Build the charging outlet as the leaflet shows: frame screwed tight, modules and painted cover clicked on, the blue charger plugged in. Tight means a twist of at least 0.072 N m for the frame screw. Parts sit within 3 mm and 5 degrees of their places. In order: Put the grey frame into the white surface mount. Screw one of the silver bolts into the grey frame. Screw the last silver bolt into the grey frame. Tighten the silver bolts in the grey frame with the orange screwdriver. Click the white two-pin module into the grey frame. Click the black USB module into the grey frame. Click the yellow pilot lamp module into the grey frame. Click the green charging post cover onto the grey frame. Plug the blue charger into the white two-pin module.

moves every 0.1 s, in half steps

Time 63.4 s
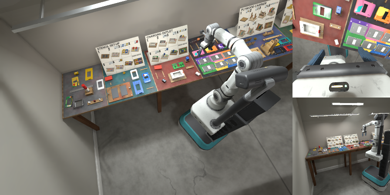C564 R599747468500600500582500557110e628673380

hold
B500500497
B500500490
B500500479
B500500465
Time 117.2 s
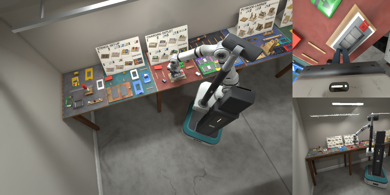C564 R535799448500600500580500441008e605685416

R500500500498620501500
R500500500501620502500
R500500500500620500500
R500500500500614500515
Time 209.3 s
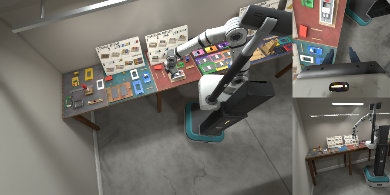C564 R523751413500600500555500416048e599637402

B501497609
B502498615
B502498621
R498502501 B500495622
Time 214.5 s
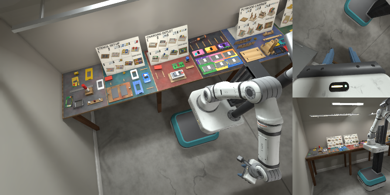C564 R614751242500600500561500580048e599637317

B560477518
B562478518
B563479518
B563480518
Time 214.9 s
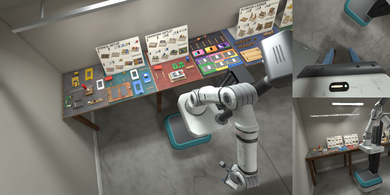C564 R590751236500600500561500580048e575637310

B563481518
B564482518
B563482518
B562483518
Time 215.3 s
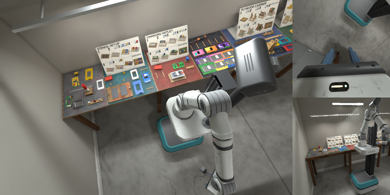C564 R565751229500600500561500580048e551637304

B560484518
B558485518
B556486518
R499500498 B553486518
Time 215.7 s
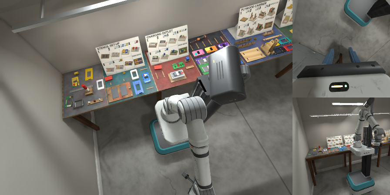C564 R543751223500600500561500579048e528637298

B550487518
B546487518
B542488518
B537488518
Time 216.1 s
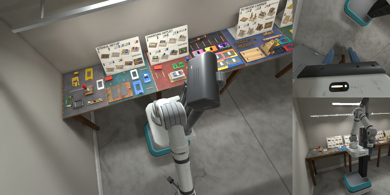C564 R524751218500600500561500579048e510637293

B532489518
B527489518
B523489518
B518489518
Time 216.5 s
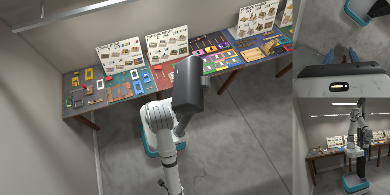C564 R513751215500600500561500579048e499637290

B512489518
B506489518
B503490515
B503490506
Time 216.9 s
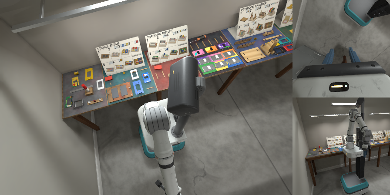C564 R512751215500600500560500580048e496637289

B505490496
B508490484
B510490470
R498500501 B513490458
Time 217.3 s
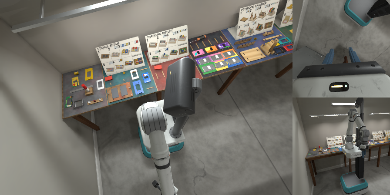C564 R505751214500600500562500578048e491637289

R497500502 B515490449
B518490441
R497500499500502500500 B519491436
R501500497 B522490427
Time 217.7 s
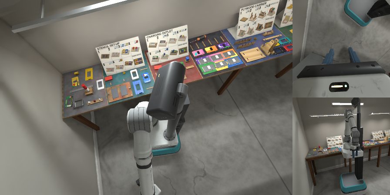C564 R481751214500600500572500569048e478637290

B524491422
B526492416
R498500501 B527493410
B529492403
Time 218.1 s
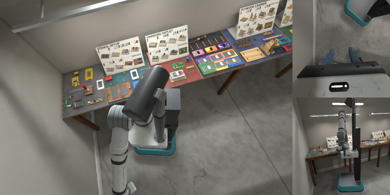C564 R447751218500600500585500553048e458637294

B530492399
B530495400
R505502492 B531493396
B534491400
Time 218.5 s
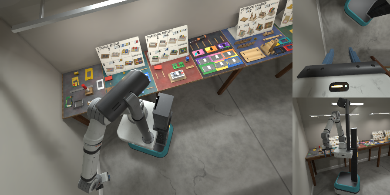C564 R405752234499600501596500529048e436637305

B531497407
B531497401
B534491410
B531494413
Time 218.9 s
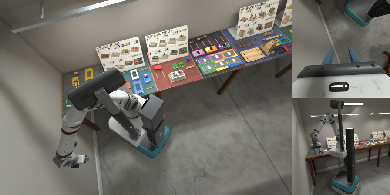C564 R368751263500600500600500504048e416638322

B528499413
B530493422
R501496513 B528492427
B523496428
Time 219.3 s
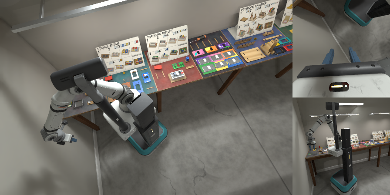C564 R341750294500600499598500481048e401637339

B522493429
B521490438
B516492442
R501502490 B513492443
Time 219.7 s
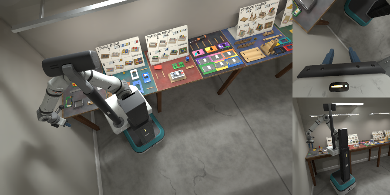C564 R325751320500600500593500463048e393637355

B513489452
B511490458
B508491464
R496504490 B506490473
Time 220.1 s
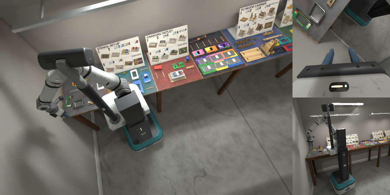C564 R318751337500600500589500453048e390637365

B503489482
R503498501
R500500493500498500500
hold
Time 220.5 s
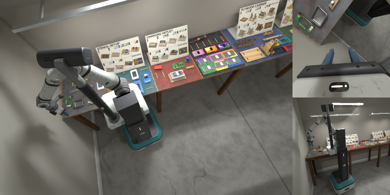C564 R317751340500600500588500452048e389637367

hold
hold
hold
hold
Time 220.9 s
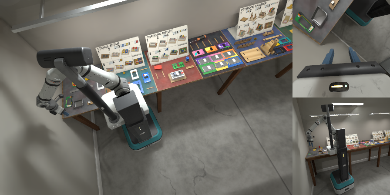C564 R317751341500600500588500452048e389637367

hold
hold
hold
R493502523500496500508 B500500500
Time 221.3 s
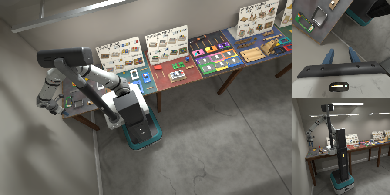C564 R318751341500600500588500452048e389637367

R485506552500492500500
R473512589500488500500
R468516611500484500500
R463518626500480500500
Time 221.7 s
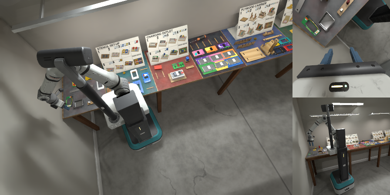C564 R313753356500600500591500459056e386638373

R460518633500478500500
R460518633500480500500
R460518633503480501500
R460516633503480501500
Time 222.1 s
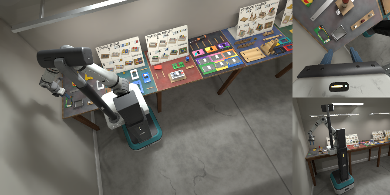C564 R305757383500600499596499472056e380641383

R460516633503478501500
R460518633500480500500
R460518633500480500500
R460518633503480501500
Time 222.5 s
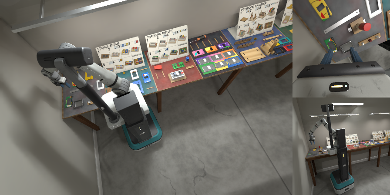C564 R297760409500600499599499487056e372647394

R460516633503478501500
R459516631503478501500
R457518632501480502500
R459524631500480500500
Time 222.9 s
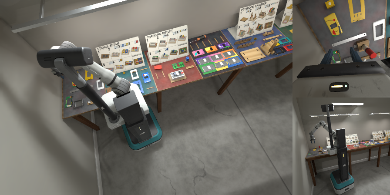C564 R289764436500600500600500501056e364657408

R462532629500478500500
R465550615503478501500
R469566599503480501500
R477578573
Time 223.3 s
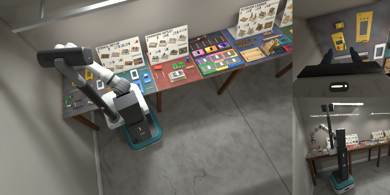C564 R282773459500600500599500516056e356673421

R482584551
R488590531501498502500
R492590517
R496580509
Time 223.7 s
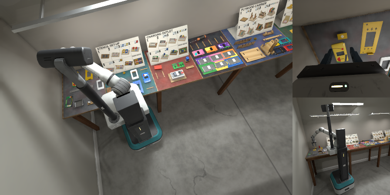C564 R279791467500600500598500519056e351687427

R498560504
R500532500
hold
hold
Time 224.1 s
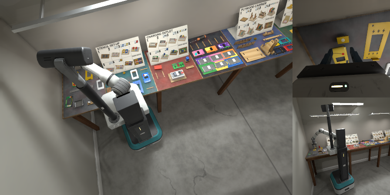C564 R279799468500600500598500519056e349692429

hold
hold
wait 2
R502504511500498500500
R503510524500494500500
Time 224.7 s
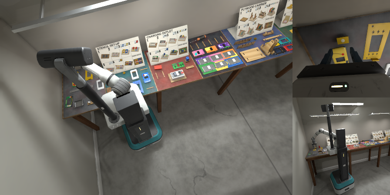C564 R279800469500600500598500520056e349693429

R504516537500490500500
R502516541500490500500
R502520529500492500500
R501520513
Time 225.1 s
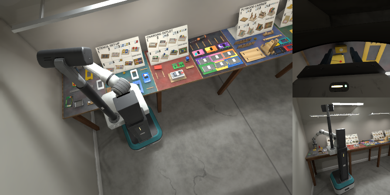C564 R280804476500600500597500526056e350698433

R501514502
R500504500
hold
R500500500500500500460
R500500500500500500460
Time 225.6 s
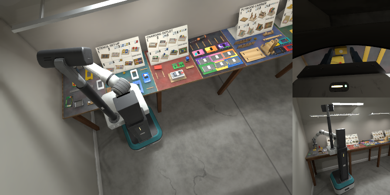C564 R280805476500600500597500526054e349700433

R500500500500500500460
R500500500500500500460
R500500500500500500490
R500500500500500500490
R502500499500500500490
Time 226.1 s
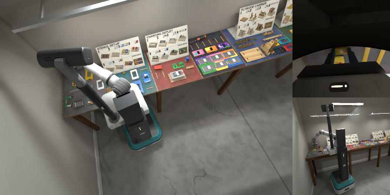C564 R280805476500600500597500526039e349700433

hold
hold
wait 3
R500482500
R500458500500502500500
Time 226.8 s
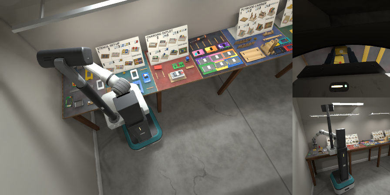C564 R280803476500600500597500526039e350699433

R503420498500506500500
R513394494500510500500
R532378492500512500500
R559382485499516498500
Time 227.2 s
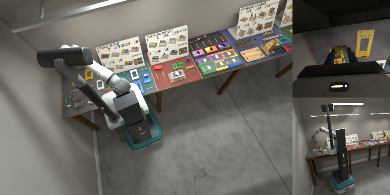C564 R284782475500600500598500519039e354685431

R589406476499520498500
R612434469499524498500
R629464465500526500500
R635484464500524500500
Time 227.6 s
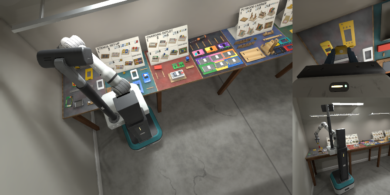C564 R306770469499600500600501502039e369662425

R638498465499522498500
R639500466499520498500
R639500471499520498500
R640500475499520498500
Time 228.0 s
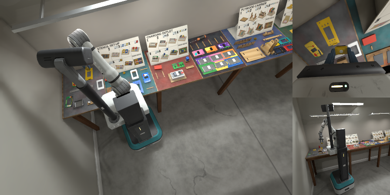C564 R334770463499600500599501488039e384647420

R639502478499518498500
R638502481499518498500
R640502484499520498500
R642500486499524498500
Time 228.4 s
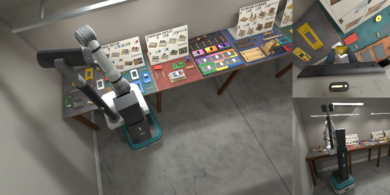C564 R362770459499600499597500475039e399639416

R641500489501526497500
R640500491502526499500
R640500491502524499500
R641500493499522498500
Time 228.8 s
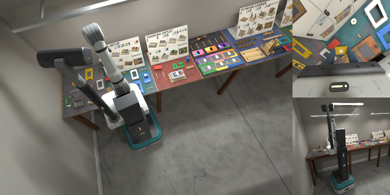C564 R390770457499600500591501458039e414633412

R641500496499522498500
R642502497501522497500
R642502497501522497500
R642500497501522497500
